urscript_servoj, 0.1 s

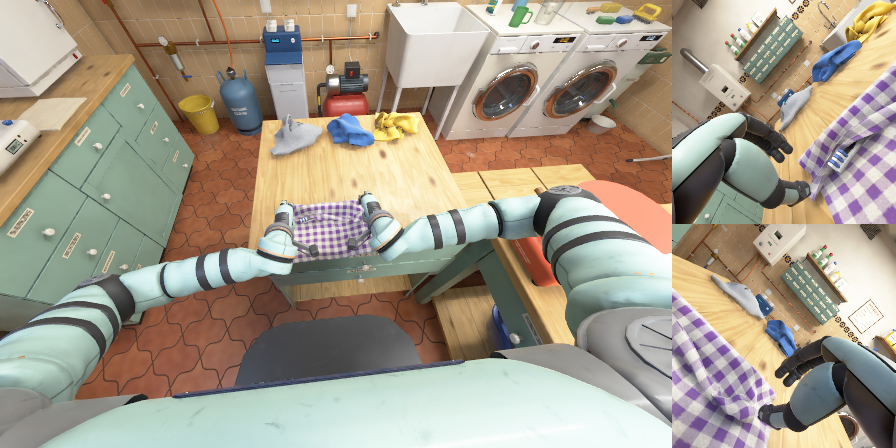R joints 57 49 -90 117 16 -92 134, 470 -129 886, 44 1 -90, 90 2 44, 33, tips 12 17 104, 18 62 106, 3 62 105. L joints 39 36 -69 115 12 -99 117, 457 83 888, 43 0 -90, -90 -2 -43, 34, tips 13 -16 104, 18 -63 105, 3 -63 105. Torso joints 308. Base. Head -6 54. Camera 97 -8 1422, 53 -6 -85, -10 -100 1
servoj([0.9962, 0.8471, -1.5728, 2.0360, 0.2859, -1.6142, 2.3401]) # right
rq_move(151) # right
set_thumb([0.012, 0.017, 0.104]) # right
set_index([0.018, 0.062, 0.106]) # right
set_middle([0.003, 0.062, 0.105]) # right
servoj([0.6842, 0.6242, -1.2119, 2.0022, 0.2152, -1.7213, 2.0371]) # left
rq_move(148) # left
set_thumb([0.013, -0.016, 0.104]) # left
set_index([0.018, -0.063, 0.105]) # left
set_middle([0.003, -0.063, 0.105]) # left
set_torso([0.308])
set_base([0.000, 0.000, 0.0000])
set_head([-0.0999, 0.9487])

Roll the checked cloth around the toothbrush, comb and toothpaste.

servoj([0.9760, 0.8539, -1.5595, 2.0786, 0.2833, -1.6852, 2.3582]) # right
rq_move(129) # right
set_thumb([0.012, 0.013, 0.104]) # right
set_index([0.018, 0.066, 0.105]) # right
set_middle([0.003, 0.066, 0.105]) # right
servoj([0.6797, 0.6304, -1.2248, 2.0332, 0.1819, -1.7403, 2.0430]) # left
rq_move(129) # left
set_thumb([0.012, -0.013, 0.104]) # left
set_index([0.018, -0.066, 0.105]) # left
set_middle([0.003, -0.066, 0.105]) # left
